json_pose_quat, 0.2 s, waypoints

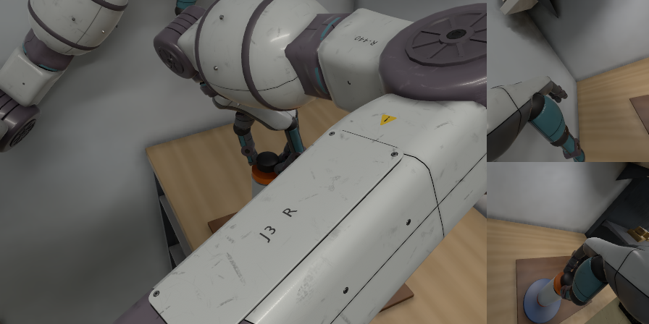R 666 79 219, 1 -1 -100, 48 -88 1, 29, tips 20 33 153, 30 81 154, 6 83 154. L 762 347 341, 0 0 -100, -100 0 0, 119, tips 21 13 152, 30 -130 154, 6 -130 154. Camera 193 -350 767, 52 54 -66, 71 -70 -2
{"right": {"position": [0.666, 0.079, 0.219], "rotation": [0.004, 0.969, 0.248, 0.004], "gripper": 0.029, "thumb": [0.020, 0.033, 0.153], "index": [0.030, 0.081, 0.154], "middle": [0.006, 0.083, 0.154]}, "left": {"position": [0.762, 0.347, 0.341], "rotation": [0.000, 0.707, -0.707, 0.000], "gripper": 0.119, "thumb": [0.021, 0.013, 0.152], "index": [0.030, -0.130, 0.154], "middle": [0.006, -0.130, 0.154]}}

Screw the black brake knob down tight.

{"right": {"position": [0.666, 0.079, 0.220], "rotation": [-0.001, 0.965, 0.262, 0.000], "gripper": 0.031, "thumb": [0.020, 0.032, 0.153], "index": [0.030, 0.082, 0.154], "middle": [0.006, 0.084, 0.154]}}
